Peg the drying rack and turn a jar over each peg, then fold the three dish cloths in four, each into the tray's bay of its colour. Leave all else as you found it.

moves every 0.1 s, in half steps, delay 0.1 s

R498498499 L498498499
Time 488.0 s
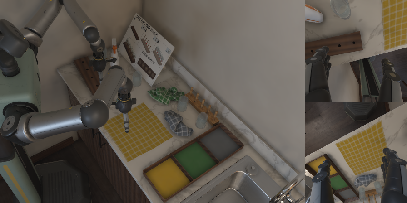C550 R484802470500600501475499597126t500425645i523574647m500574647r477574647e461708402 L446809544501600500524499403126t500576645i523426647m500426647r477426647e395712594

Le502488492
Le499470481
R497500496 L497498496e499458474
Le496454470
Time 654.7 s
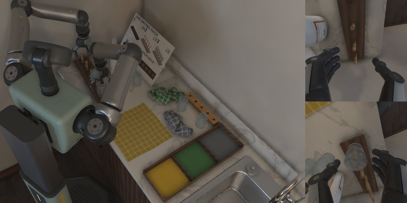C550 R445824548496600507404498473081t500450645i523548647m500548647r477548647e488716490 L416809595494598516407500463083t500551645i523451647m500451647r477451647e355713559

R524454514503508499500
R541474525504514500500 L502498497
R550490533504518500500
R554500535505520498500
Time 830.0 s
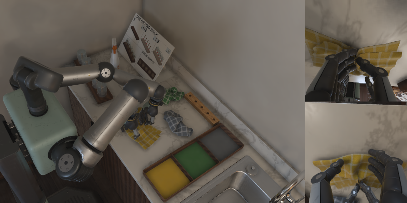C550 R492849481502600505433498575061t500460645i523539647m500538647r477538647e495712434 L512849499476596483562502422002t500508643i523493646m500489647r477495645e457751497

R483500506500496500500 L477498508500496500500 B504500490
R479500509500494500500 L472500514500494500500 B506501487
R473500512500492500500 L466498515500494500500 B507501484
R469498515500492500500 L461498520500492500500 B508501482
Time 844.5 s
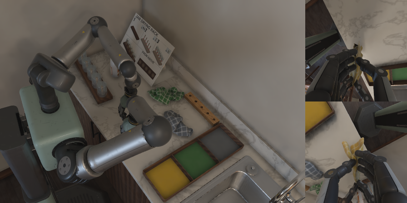C550 R492810451485598511403488479002t500491643i523506645m500511647r477508646e513697380 L487809477491598484597512520002t500508643i523494645m500489647r477495645e445721543

R500496484497474501500 L475496475501474503500
R500494484499478502500 L479496477501478503500
R501494487499482502500 L481496480502480501500
R499496490497486501500 L486496485502486501500
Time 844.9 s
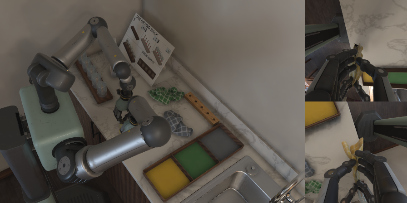C550 R492809448483598507408487462002t500491643i523506645m500511647r477508646e513696378 L482808472493598483591513538001t500508643i523494645m500489647r477496645e445722543

R498498492497490501500 L490496490501490503500
R497498496500494500500 L494498494
hold
hold
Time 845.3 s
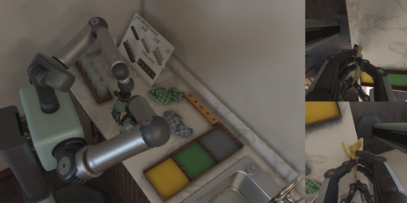C550 R492809446482598505411486456002t500491643i523506645m500511647r477508646e512696378 L481808470493598483589514544001t500508643i523494645m500489647r477496645e446722543

hold
hold
B500496501
B500487504
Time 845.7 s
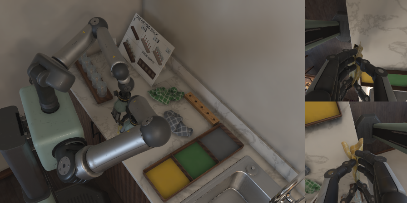C550 R492809446482598505411486456002t500491643i523506645m500511647r477508646e512696378 L481808470493598483589514544001t500508643i523494645m500489647r477496645e446722543

R500500496 B500475507
B501464510
B501455513
B501448515
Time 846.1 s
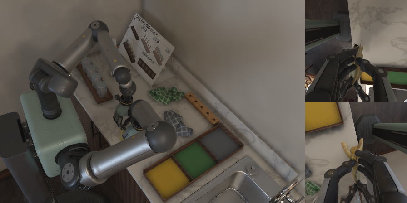C550 R497809438482598504412486454002t500491643i523506645m500511647r477508646e517696371 L485808462493598483588514546001t500508643i523494645m500489647r477496645e448722534

B501441518
B501437519
B501435519
B502436519
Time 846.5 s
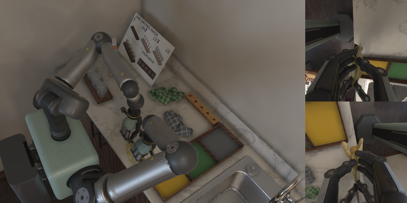C550 R508809420482598503415486449002t500491643i523506645m500511647r477508646e531696356 L495808443494598482585514551001t500508643i523494645m500489647r477496645e453722515

B502437519
B501439518
B501446516
B501453514
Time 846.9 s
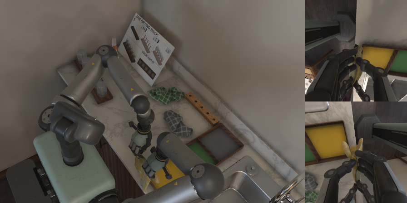C550 R521809401481598503418486445002t500491643i523506645m500511647r477508646e548696338 L507808423495598482582514556001t500508643i523494645m500489647r477496645e461722493

B501461512
B500472508
B500482505
hold
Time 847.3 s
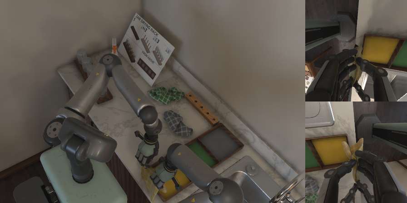C550 R529809391481598502420486442002t500491643i523506645m500511647r477508646e559696328 L514808412495598482580514558001t500508643i523494645m500489647r477496645e466722479

hold
hold
hold
hold
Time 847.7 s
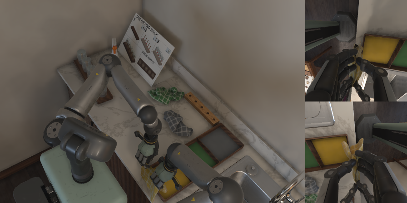C550 R528809392482598502420486442002t500491643i523506645m500511647r477508646e560696327 L513808413496598482580514558001t500508643i523494645m500489647r477496645e467722478

hold
hold
hold
hold
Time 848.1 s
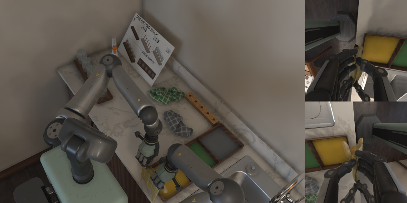C550 R529809391481598502420486442002t500491643i523506645m500511647r477508646e560696327 L514808412496598482580514558001t500508643i523494645m500489647r477496645e467722478

hold
hold
hold
hold
hold
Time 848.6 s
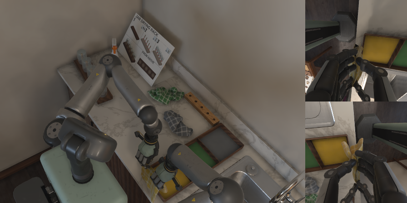C550 R529809391482598502420486442002t500491643i523506645m500511647r477508646e560696327 L513808413496598482580514558001t500508643i523494645m500489647r477496645e467722478

hold
R493500496 L493500496
R489502491499500502500 L489502491499500502500
R485506487498500503500 L485506487498500503500
R482508483497500505500 L481508485497500505500
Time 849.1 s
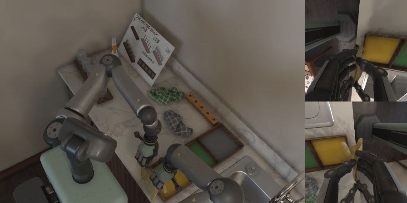C550 R527810390481598501420485442002t500491643i523506645m500511647r477508646e560696327 L512809411495598482580515558001t500508643i523494645m500489647r477496645e467723478

R479512481497500505500 L478512483497500505500
R475518479497500505500 L475518479495500504500
R479528484497500505500 L478526483
R487532490 L485532489498500503500
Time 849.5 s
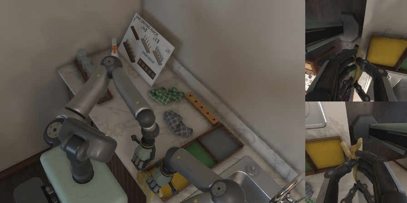C550 R524812386477597499421481442002t500491643i523506645m500511647r477508646e562698327 L508812408492597479579519558001t500508643i523494645m500489647r477496645e468725479

R498534499 L498534499
R510532506 L510534506
R520524514 L520524514
R526514519e516530509 L524516518
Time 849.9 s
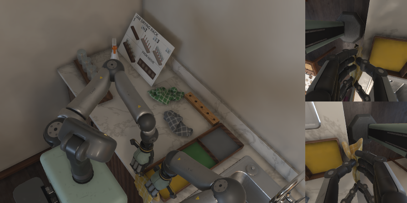C550 R523820386476597498421479442002t500491643i523506645m500511647r477508646e564703331 L508819408490597478579521557001t500508643i523494645m500489647r477496645e470730479

R528510520e516528509 L528512520
R529510521500500500500 L529512518
R529512521499500502500 L529512518500500500500
R528514520 L529512521499500502500
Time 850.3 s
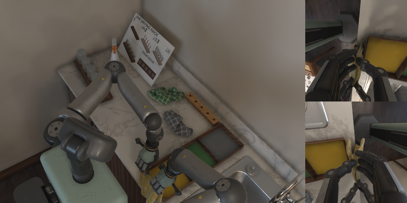C550 R530823391476597498421479442002t500491643i523506645m500511647r477508646e567708333 L514822412490597478579521557001t500508643i523494645m500489647r477496645e471732479

R528512520e507522513 L529512521
R528512520499500502500e514534512 L528514520499500502500e509502492
R528514520e511532513 L527514517499500502500
R528514520499500502500 L529514518499500502500
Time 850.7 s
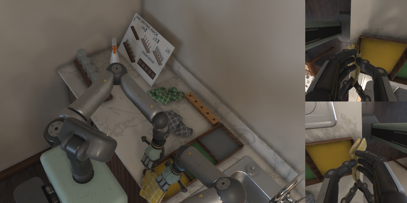C550 R536827396474597497421477443002t500491643i523506645m500511647r477508646e569713336 L520826417488597477579523557001t500508643i523494645m500489647r477496645e474734477

R528514520499500502500 L528514520497500501500
R528514520498500503500 L528514520497500501500
R528514520e503526523 L528516520498500503500
R528516520496500503500e508538523 L528516520498500503500
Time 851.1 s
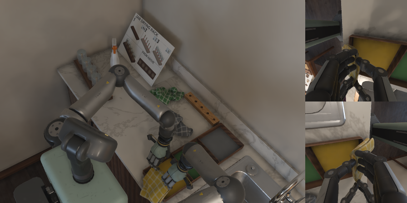C550 R543830400472596495422474443002t500491643i523506645m500511647r477508646e569717340 L527829422487596475579525557001t500508643i523494645m500489647r477496645e476735476

R528516520498500503500e504536525 L529516518498500503500
R526516519497500505500e498526529 L527516517497500505500
R526516519497500505500 L527518517497500505500
R526516519498500503500 L526518519497498505500
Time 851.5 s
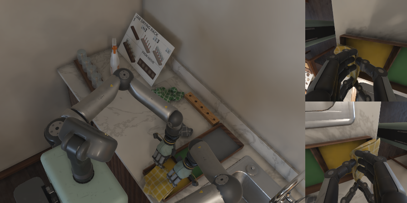C550 R549834405469595493423470444002t500491643i523506645m500511647r477508646e570723344 L534833426483595473578530556001t500508643i523494645m500489647r477496645e481737473

R526516519496500503500e497536530 L526516519497498505500
R526516519495500504500 L526516519498500503500
R524516518497502505500 L525516516496500503500
R521512516 L522512514496500503500
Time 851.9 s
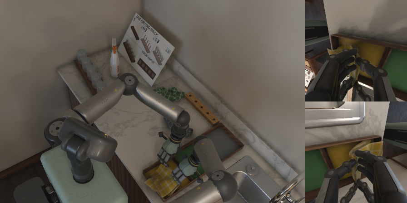C550 R555838409465593490424466445002t500491643i523506645m500511647r477508646e569730350 L540837431479593471576534555001t500508643i523494645m500489647r477496645e487740468

R516510512499500502500 L516510512
R513508510 L514506508499500502500
R509504508499500502500e493522521 L508504507
R506502506e496524516 L505502503
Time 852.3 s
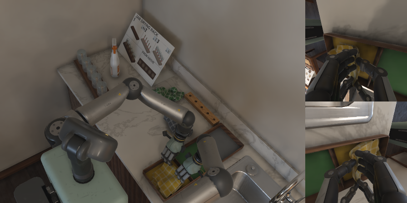C550 R560841412463592489424464445002t500491643i523506645m500511647r477508646e568733355 L544840434478592469575537555001t500508643i523494645m500489647r477496645e491742464

L502502501
R498500499500500500500
hold
hold
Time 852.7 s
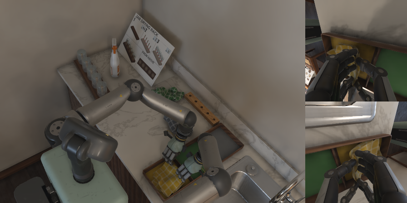C550 R561842413463592489425463446002t500491643i523506645m500511647r477508646e567736356 L545841435477592469575537555001t500508643i523494645m500489647r477496645e492743463

hold
L498498499
L497498501
hold
R496498500 L496498500
hold
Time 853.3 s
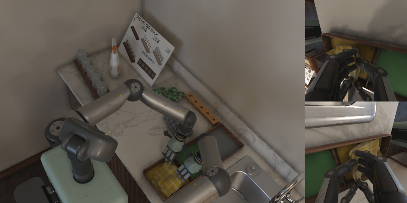C550 R561842413463592489425463446002t500491643i523506645m500511647r477508646e567736356 L545841435477592469575537555001t500508643i523494645m500489647r477496645e492743463

hold
R499498497
Rt500503499i500499500m500496499r500499500 Lt500498499i500499500m500505498r500499501
Rt500497500i500505500m500501499r500504500 L498500499t500504501i500494501m500500499r500493502
R498498499t500490501i500511501m500506500r500509501 Lt500511501i500489501m500494499r500487501
Rt500488501i500512501m500508500r500510501 Lt500513502i500488501m500492500r500486501
hold
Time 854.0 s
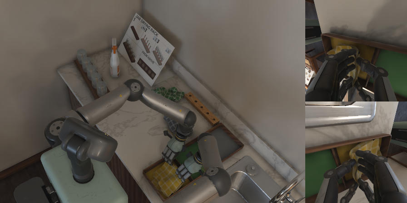C550 R561841413463592489425463446005t500489644i523510645m500512646r477511646e567735356 L545841435477592469575537555005t500511644i523490646m500488646r477491646e492743463

Lm500496500
Lr500498500
Lt500501500
hold
R498500499 L498500499
hold
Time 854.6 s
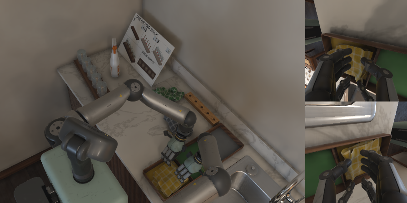C550 R561841414463592489425463446022t500479645i523519646m500519647r477519647e567736356 L545841435477592469575537555022t500520645i523481647m500481646r477481646e492743463

R500500500 L498500499
hold
R498500499 L498498499
L498498499
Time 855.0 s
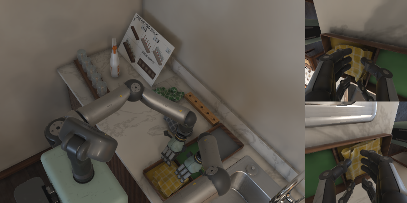C550 R561842414463592489425463446022t500479644i523519646m500519647r477519647e567736357 L545841435477592469575537555022t500520645i523481647m500481646r477481646e492743463

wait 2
R502492501501500498500 L501492503501500498500
R508484502503500495500 L506486506505500496500
R511474501506500490500 L507474508508500491500
R512468500509500484500 L504466509510500487500
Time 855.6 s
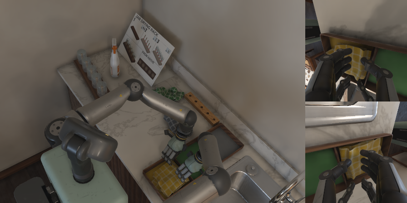C550 R562840414464593489424465445022t500479644i523519646m500519647r477519647e567735356 L546840436479593470576535555022t500520645i523481647m500481646r477481646e492742463

R507462492510498483500 L497462510512502486500
R502462488510498483500 L489462508514502487500
R502462485508500482500 L484460507515500486500
R501464482507500483500 L484462507514500487500
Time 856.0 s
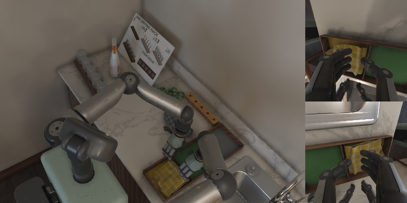C550 R564833414476597496421478443022t500479644i523519646m500519647r477519647e569727349 L546832439488597479579523557022t500520645i523481647m500481646r477481646e486735468

R502466485506500485500 L487468507511500488500
R501472487505498487500 L489474503509502492500
R500480491503498490500 L492480502507502495500
R499486493503500495500 L495484502505500496500
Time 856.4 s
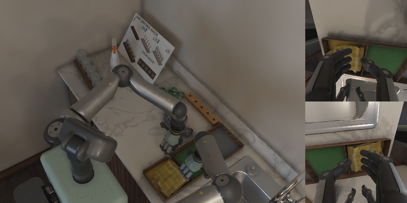C550 R565826411488599501419490442022t500479644i523519646m500519647r477519647e570721342 L544825440496599488581510558022t500520645i523481647m500481646r477481646e480730472

R499492497 L496492500504500497500
R498496499
L498498499500500500500
L498498499
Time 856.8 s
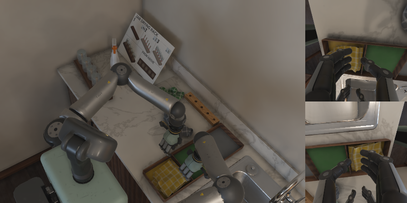C550 R566824410490599502419493442022t500479644i523519646m500519647r477519647e570719340 L543824441498600491581507558022t500520645i523481647m500481646r477481646e478728472

B500501500
B501506500
B502515500
B503527500
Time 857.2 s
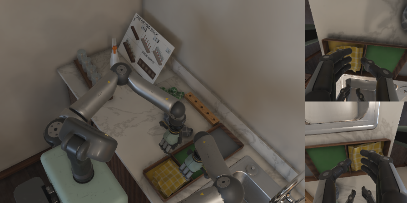C550 R565824411490599502419493442022t500479644i523519646m500519647r477519647e569719343 L543823442498600491581507559022t500520645i523481647m500481646r477481646e477728475

B505538500
B507546500
B507553500
B508559500
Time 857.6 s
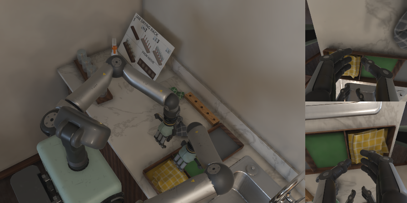C550 R556824428490599502419493442022t500479644i523519646m500519647r477519647e559719361 L534824458498600490581507559022t500520645i523481647m500481646r477481646e467728492

B509563500
B509564500
B508565501
B508562501
